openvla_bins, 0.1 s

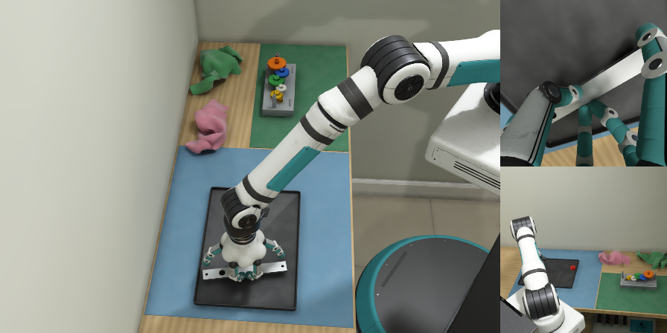R -13 241 1440, 3 63 78, 11 77 -63, 14, tips 0 -15 147, 89 -29 145, 7 13 147, -7 13 147, -89 -29 145. Camera 1307, -3 -63 -78

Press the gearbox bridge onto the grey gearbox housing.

128 126 126 128 128 128 0 128 128 128 128 128 128 128 128 128 128 128 128 128 128 128
